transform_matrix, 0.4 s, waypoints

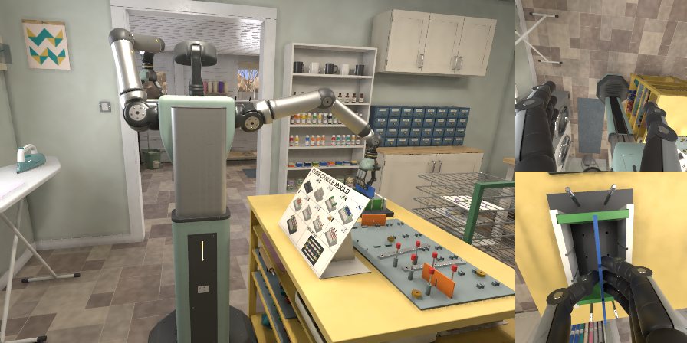R 30 -843 959, -2 9 -100, 1 100 8, 0, tips 0 -10 145, 23 7 146, 0 7 147, -23 7 146. L 509 228 1362, 0 0 -100, 0 -100 0, 126, tips 0 76 145, 23 -74 147, 0 -74 147, -23 -74 147. Base. Camera -1301 58 1432, 94 -23 -26, -23 -97 3
right matrix: -1.000 0.011 -0.022 0.030 0.009 0.996 0.085 -0.843 0.022 0.085 -0.996 0.959; gripper: 0.000; thumb: 0.000 -0.010 0.145; index: 0.023 0.007 0.146; middle: 0.000 0.007 0.147; ring: -0.023 0.007 0.146
left matrix: 1.000 0.000 0.000 0.509 0.000 -1.000 0.001 0.228 0.000 -0.001 -1.000 1.362; gripper: 0.126; thumb: 0.000 0.076 0.145; index: 0.023 -0.074 0.147; middle: 0.000 -0.074 0.147; ring: -0.023 -0.074 0.147
base: 0.000 0.000 0.000

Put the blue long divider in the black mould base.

right matrix: -1.000 0.010 -0.006 0.029 0.009 0.996 0.084 -0.843 0.006 0.084 -0.996 0.957; thumb: 0.000 0.000 0.140; index: 0.023 0.002 0.145; middle: 0.000 0.001 0.144; ring: -0.023 0.003 0.144
left matrix: 1.000 0.000 0.001 0.509 0.000 -1.000 0.001 0.228 0.001 -0.001 -1.000 1.362
